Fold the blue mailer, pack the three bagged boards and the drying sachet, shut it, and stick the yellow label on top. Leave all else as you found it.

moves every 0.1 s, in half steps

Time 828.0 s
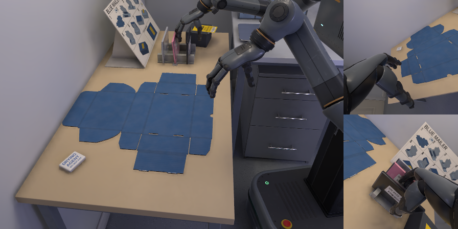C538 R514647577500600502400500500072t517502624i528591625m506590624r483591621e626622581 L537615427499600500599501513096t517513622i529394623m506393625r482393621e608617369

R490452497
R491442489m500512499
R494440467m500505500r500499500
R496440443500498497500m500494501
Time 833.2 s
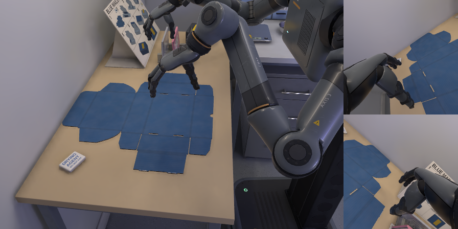C538 R486625538500600500400500505073t517502624i528591625m506591624r483592621e581618567 L497615431500600500600500497096t517513622i529394623m506393625r482393621e561617361

B500500421
B500500425
B500500430
B500500435
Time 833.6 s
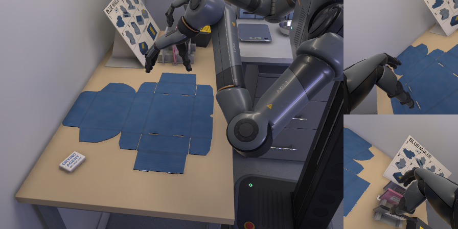C538 R507625566500600500404500527073t517502624i528591625m506591624r483592621e607618573 L494615459500600500597500475096t517513622i529394623m506393625r482393621e540616377

B500501440
R500500497 B500501446
B500501454
B500501461
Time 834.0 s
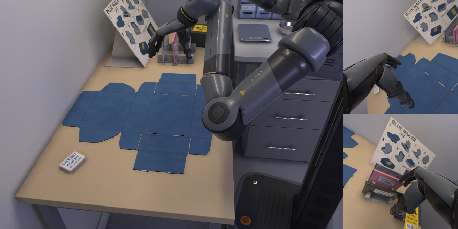C538 R525625582500600500409500542073t517502624i528591625m506591624r483592621e626618574 L496615479500600500592500460096t517513622i529394623m506393625r482393621e528616391

L500500497 B500501469
R498498499 B500501477
L500500497 B500501485
R497500498
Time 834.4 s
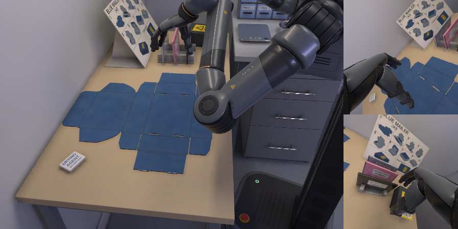C538 R533625588500600500412500548073t517502624i528591625m506591624r483592621e635618573 L498615486500600501589501455096t517513622i529394623m506393625r482393621e523617398

L500500497 B495501504
B483500516
B468500530
L509494491 B456499544
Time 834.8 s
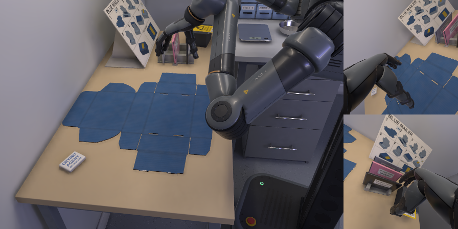C538 R535626580501600499410501544073t517502624i528591625m506591624r483592621e638618571 L504616477500600500591500459096t517513622i529394623m506393625r482393621e532617392

R509492491 B447497553
B441497558
B440496556
B443497553
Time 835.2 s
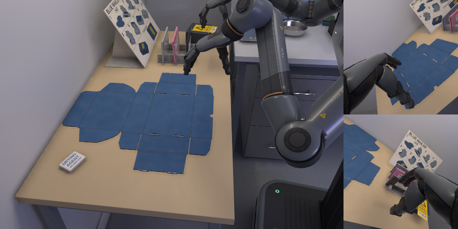C538 R540625553500600500404500529073t517502624i528591625m506591624r483592621e642618562 L527615447500600501597501474096t517513622i529394623m506393625r482393621e565617369

B449497547
B459498536
B472498525
L492504504 B487499511
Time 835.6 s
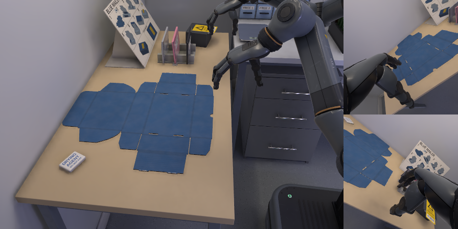C538 R546625538500600500402500519073t517502624i528591625m506591624r483592621e647618557 L544614431499600501599501484096t517513622i529394623m506393625r482393621e593617356

R494506505 L491504506
hold
R498502503498500499500
hold
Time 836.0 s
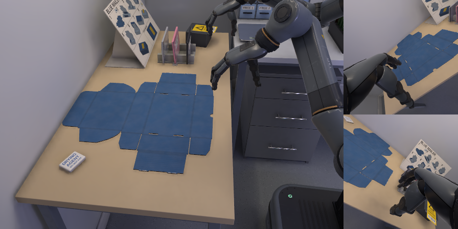C538 R545626540501600499402501519073t517502624i528591625m506591624r483592621e647618556 L542615432500600500599500484096t517513622i529394623m506393625r482393621e593617356

hold
hold
hold
hold
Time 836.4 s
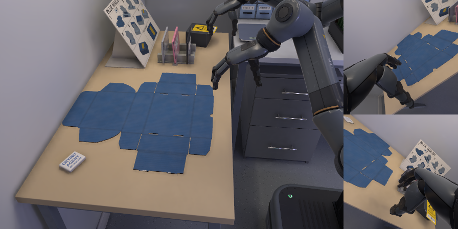C538 R546625539500600499402501519073t517502624i528591625m506591624r483592621e647618557 L542615432500600501599501483096t517513622i529394623m506393625r482393621e593617356

hold
L485508494t500499500i500501500m500502500r500502500 B500500500
R498500499 L462520488t500493502i499507501m500507500r501507500
R482508497 L435532481500498497500t500489502i499512501m500512500r501512500
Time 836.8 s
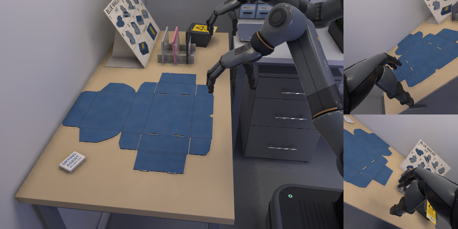C538 R545625539500600499402500519073t517502624i528591625m506591624r483592621e647618556 L537618431500600500599500483094t517509623i529399624m506398625r482398621e594616355

R463516493 L419540476t500491501i499507501m500512500r501512500
R439526486500498497500 L410546475i499505500m500505500r500505500
R422532481 L410546475500500500500t500497500i500504500m500504500r500504500
R414536480501496498500 L411546473501498498500t500499500i500500499m500501500
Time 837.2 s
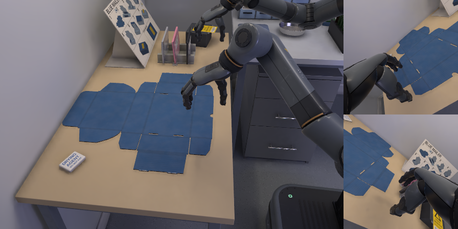C538 R531632536502600499402503518073t517502624i528591625m506591624r483592621e637618554 L518628425502600500599498484077t517501624i528408625m506407625r483407621e593615355

R411538480 L411546473t500492501i500503501m500504500
R411538480500498500500 L410544475500498500500t500499500i500501500m500501500
R414538480500498500500 L411544473t500497500i500504500m500501500
R414536480500496500500 L410544475500500500500t500491500i500507500m500502500
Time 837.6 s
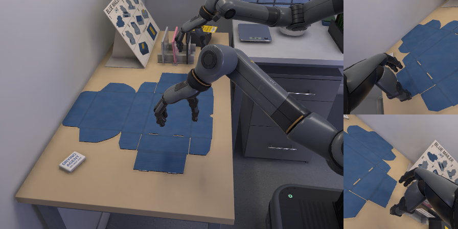C538 R512640532504600500401504516073t517502624i528591625m506591624r483592621e622616547 L498637419504600500599496485071t517497624i528410625m506409625r483409621e589614359

R411536480 L411546476500500500500t500501500i500501500m500501500
R412538481500498500500 L411546476500498500500t500503499i500498500m500499500
R417544482500498500500 L414548475
R431554487500498500500 L427558482499498502500i500498500m500499500
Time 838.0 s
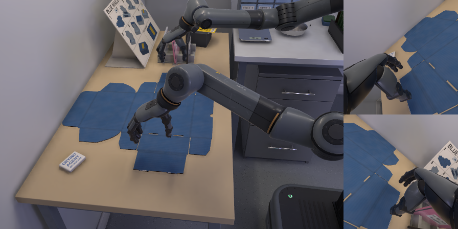C538 R496647529506600499401506514073t517502624i528591625m506591624r483592621e606611536 L481647414505600500599495486072t517497624i528410625m506409625r483409621e581610367

R449564493 L443566491
R468560497 L464562499499500502500
R483546500 L482548502
R493524503 L493526503
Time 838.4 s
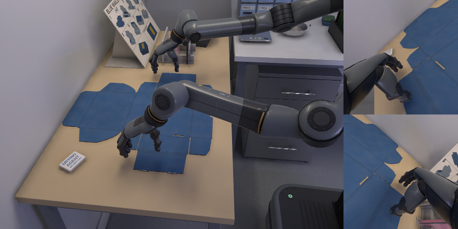C538 R488660528506600499401506514073t517502624i528591625m506591624r483592621e599608527 L472660413506600499599494487073t517498623i528409625m506409625r483409621e578609376

R499506502
hold
hold
R500506500 L500508500
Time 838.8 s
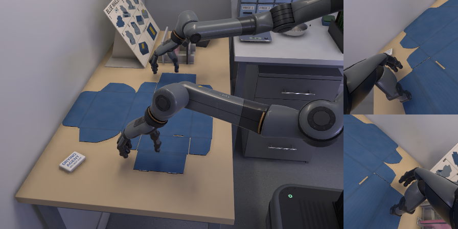C538 R488661528505600499401505514073t517502624i528591625m506591624r483592621e599608527 L472661413505600499599495487073t517498623i528409625m506409625r483409621e578609377

R500514500 L500514500
R500524500 L500522500
R500528500 L500528500
R500524500 L502526501
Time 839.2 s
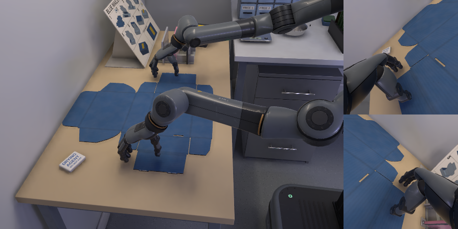C538 R488666528505600499401505514073t517502624i528591625m506591624r483592621e599609525 L472666413505600499599495487073t517498623i528409625m506409625r483409621e578610378

R500516500 L502516501
R500508500 L500508500
hold
hold
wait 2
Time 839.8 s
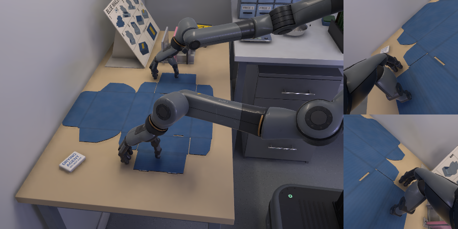C538 R487667528505600499401505514073t517502624i528591625m506591624r483592621e599609524 L472668413505600499599495487073t517498623i528409625m506409625r483409621e578610379

R503504500 L500502500
R503506500 L502506501
R500506500 L502508501
R500504500
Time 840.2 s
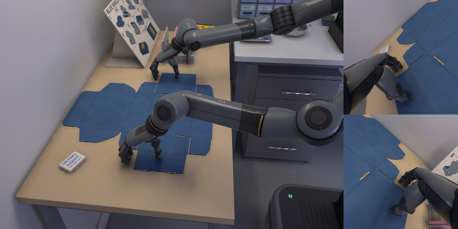C538 R488668528505600499401505514073t517502624i528591625m506591624r483592621e599610524 L472668413505600499599495487073t517498623i528409625m506409624r483409621e578611379

R500502500
hold
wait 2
R500504500 L501504498
R500506500 L501506498
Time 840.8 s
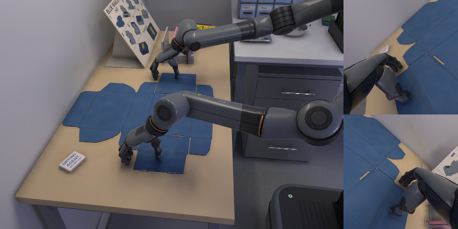C538 R488669528505600499401505514073t517502624i528591625m506591624r483592621e599610524 L472668413504600499599495486073t517498623i528409625m506409624r483409621e578611379

R500508500
hold
R500508500
Rm500501501 L498506499
Ri500500499
Lm500500501
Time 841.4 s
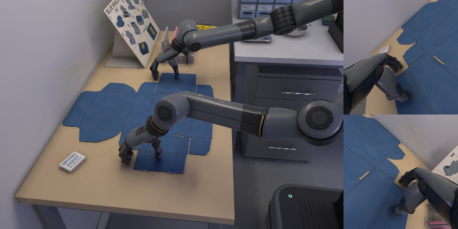C538 R488669528504600500401504514072t517502624i528591625m506591624r483592621e599610524 L472669413504600499599496486073t517498623i528409625m506408624r483409621e578611379

B499500500
B491500500
Ri500500501m500502501 B478500500
Lm500502501 B471500500
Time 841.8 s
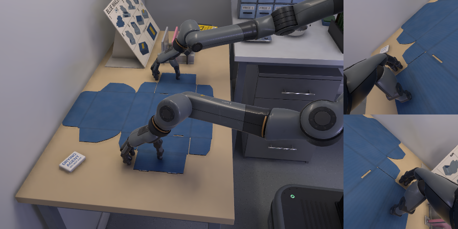C538 R490669527504600500401504514075t517502624i528591624m506596624r483592621e603609523 L475669413504600499599496486075t517498623i528409625m506404624r483409621e583611379

R514508498m500496501 Lm500505501 B475500499
Rm500495501 Lm500505501 B487500499
Ri500499500 L493510503m500502500
Rm500497500
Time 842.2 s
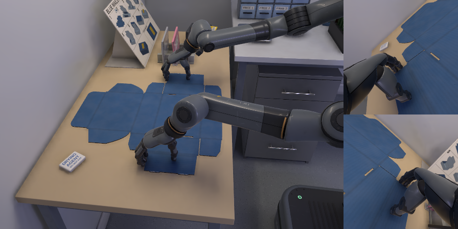C538 R499669526504600500401504514072t517502624i528591625m506591625r483592621e610610522 L484668411504600499599496487072t517498623i528409625m506411625r483409621e589611378

hold
Rm500504500
Rm500504500 Lm500496500
Rm500503500 Lm500496500
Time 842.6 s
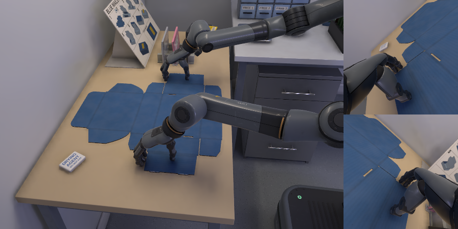C538 R499669526504600500401504514072t517502624i528591625m506589624r483592621e610610522 L483669412504600499599496487072t517498623i528409625m506411624r483409621e589611378

Rm500504501
hold
Li500499500m500496501
R500504500500500500500m500504501 L500504500500500500500
R510506500m500505501 L510504500
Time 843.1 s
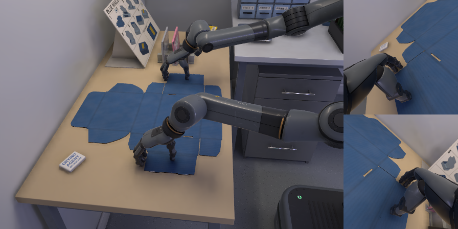C538 R499669526504600500401504514073t517502624i528591625m506591625r483592621e610610522 L483669412504600499599496487073t517498623i528409625m506409625r483409621e590611377

R524506497m500504500 L524506497
R545508493 L543508494m500499500
R560508492 L559508490i500501500m500502500
R567506492m500497500 L564508489m500503500
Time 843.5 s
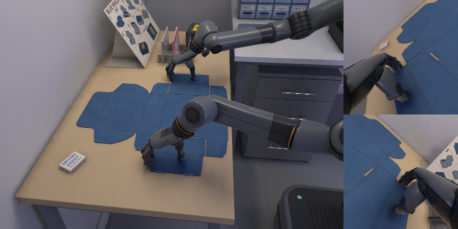C538 R507669525503600500401503514076t517502624i528592625m506596625r483592621e619617529 L491669411502600499599497487076t517498623i528407625m506404625r483409621e596617369

R567506492m500496500 L564506489i500502500m500504500
R565506492m500496500 L564506489m500504500
R565506492i500498500m500497500 L566506491i500502500m500504500
R565506492m500497500 L566506491
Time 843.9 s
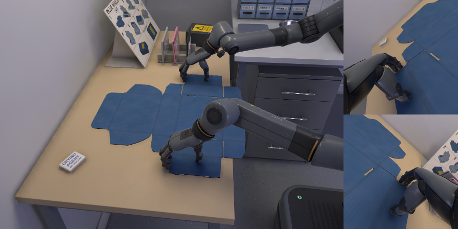C538 R520669523503600500401503514074t517502624i528592625m506593624r483592621e632624535 L505669409502600499599498487074t517498623i528409625m506408624r483409621e606622359

R566506491 L566506491
R566506491 L563506491m500502500
R560506492m500498501 L560506492
R548506495 L547506492
